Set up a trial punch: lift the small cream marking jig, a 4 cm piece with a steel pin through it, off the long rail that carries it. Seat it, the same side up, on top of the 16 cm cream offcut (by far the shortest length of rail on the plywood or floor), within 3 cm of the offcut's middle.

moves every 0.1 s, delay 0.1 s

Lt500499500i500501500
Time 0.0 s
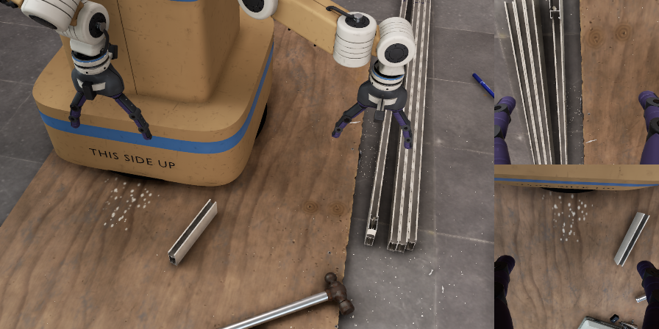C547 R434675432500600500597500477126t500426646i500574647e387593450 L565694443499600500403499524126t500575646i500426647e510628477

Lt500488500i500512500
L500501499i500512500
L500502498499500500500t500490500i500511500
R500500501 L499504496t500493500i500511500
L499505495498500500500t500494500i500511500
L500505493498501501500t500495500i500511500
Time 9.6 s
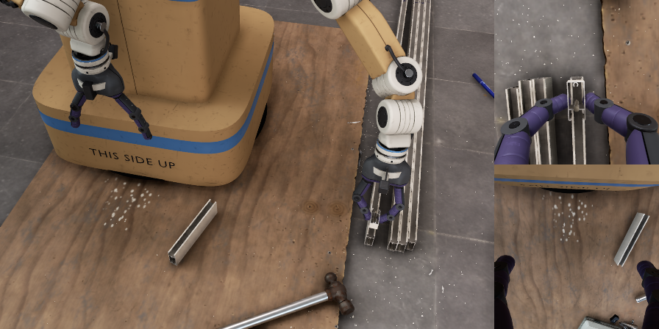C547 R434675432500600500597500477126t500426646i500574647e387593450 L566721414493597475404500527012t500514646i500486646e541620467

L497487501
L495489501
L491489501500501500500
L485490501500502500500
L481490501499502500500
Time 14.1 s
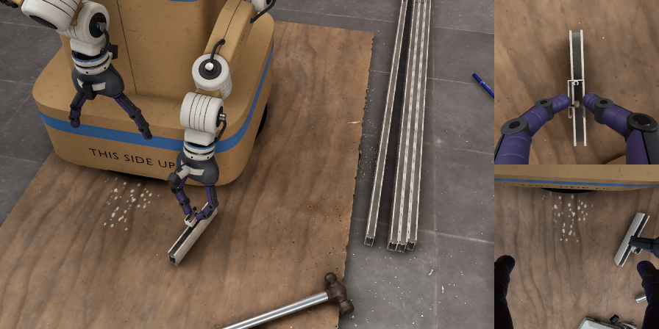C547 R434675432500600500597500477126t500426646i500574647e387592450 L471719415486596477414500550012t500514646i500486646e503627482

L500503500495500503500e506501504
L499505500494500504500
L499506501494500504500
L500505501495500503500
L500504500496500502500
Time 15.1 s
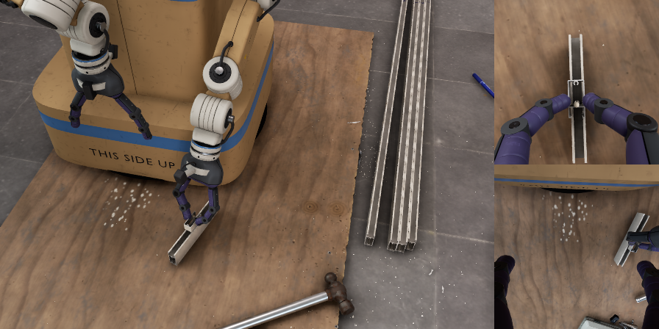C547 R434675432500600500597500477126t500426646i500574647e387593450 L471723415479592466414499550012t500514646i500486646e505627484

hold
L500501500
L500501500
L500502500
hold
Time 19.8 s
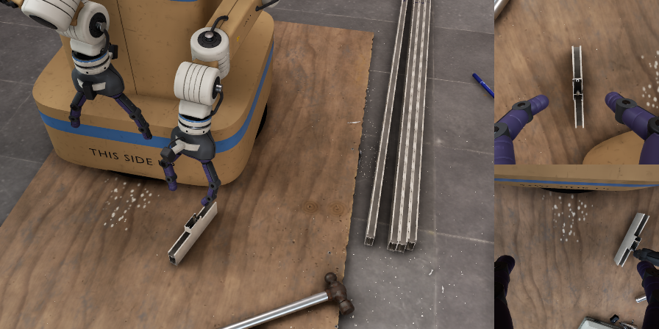C547 R434675432500600500597500477126t500426646i500574647e387593450 L470700413486596477414500551060t500539646i500462647e507627486

L500498500501500499500
hold
hold
hold
hold
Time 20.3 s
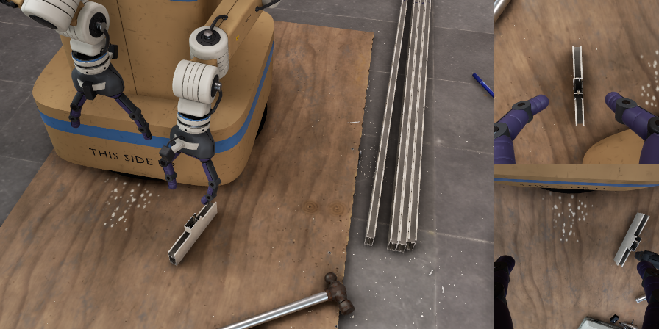C547 R434675432500600500597500477126t500426646i500574647e387593450 L470700413487597478414500551060t500539646i500462647e508627486

hold
hold
hold
hold
hold
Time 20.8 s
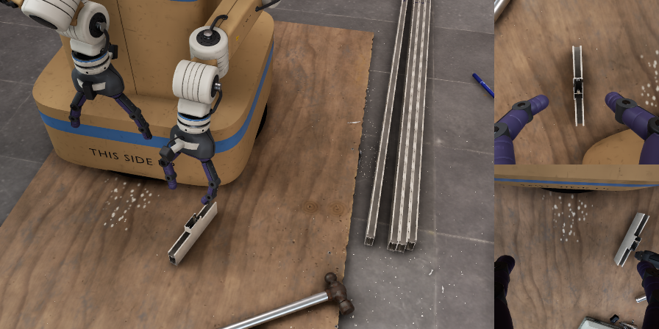C547 R434675432500600500597500477126t500426646i500574647e387593450 L470700413487597478414500551060t500539646i500462647e508627486

done
